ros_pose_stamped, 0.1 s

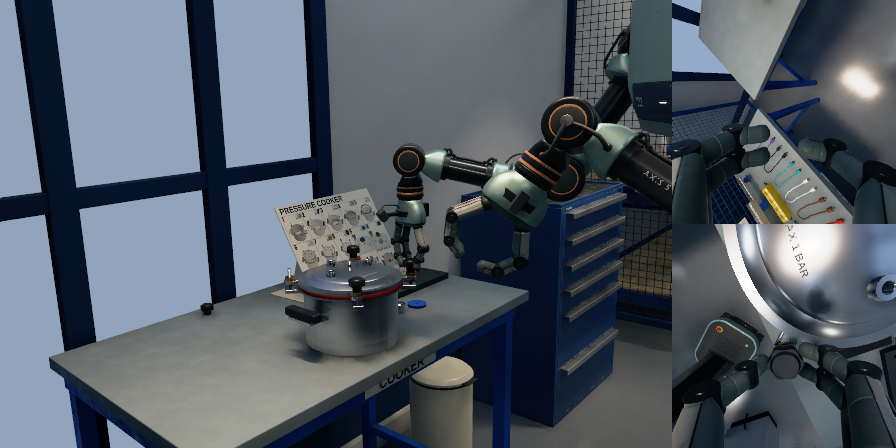R 560 -189 188, 0 0 -100, 61 -79 0, 28, tips 0 -23 145, 12 23 147, -12 21 146. L 437 282 319, 58 0 -81, -81 0 -58, 25, tips 0 22 130, 12 -20 131, -12 -20 130. Base. Camera 438 1131 556, 21 -96 -20, -98 -21 -4
right_pose: {position: {x: 0.5604, y: -0.1892, z: 0.1883}, orientation: {x: 0.947, y: 0.322, z: -0.002, w: 0.002}}
right_gripper: {position: 0.0280}
right_thumb: {thumb_x: 0.0000, thumb_y: -0.0230, thumb_z: 0.1453}
right_index: {index_x: 0.0115, index_y: 0.0228, index_z: 0.1467}
right_middle: {middle_x: -0.0115, middle_y: 0.0215, middle_z: 0.1465}
left_pose: {position: {x: 0.4371, y: 0.2816, z: 0.3193}, orientation: {x: -0.672, y: 0.674, z: -0.216, w: 0.215}}
left_gripper: {position: 0.0248}
left_thumb: {thumb_x: 0.0000, thumb_y: 0.0217, thumb_z: 0.1299}
left_index: {index_x: 0.0115, index_y: -0.0204, index_z: 0.1305}
left_middle: {middle_x: -0.0115, middle_y: -0.0200, middle_z: 0.1301}
base: {forward: 0.0000, left: 0.0000, turn_left: 0.000}

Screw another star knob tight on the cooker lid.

right_pose: {position: {x: 0.5622, y: -0.1876, z: 0.1884}, orientation: {x: 0.998, y: 0.064, z: -0.003, w: 0.001}}
right_gripper: {position: 0.0132}
right_thumb: {thumb_x: 0.0000, thumb_y: -0.0139, thumb_z: 0.1425}
right_index: {index_x: 0.0115, index_y: 0.0150, index_z: 0.1447}
right_middle: {middle_x: -0.0115, middle_y: 0.0144, middle_z: 0.1445}
left_pose: {position: {x: 0.4374, y: 0.2817, z: 0.3192}, orientation: {x: -0.673, y: 0.674, z: -0.216, w: 0.215}}
left_thumb: {thumb_x: 0.0000, thumb_y: 0.0224, thumb_z: 0.1299}
left_index: {index_x: 0.0115, index_y: -0.0205, index_z: 0.1304}
left_middle: {middle_x: -0.0115, middle_y: -0.0201, middle_z: 0.1300}
base: {forward: 0.0001, left: 0.0001, turn_left: 0.000}
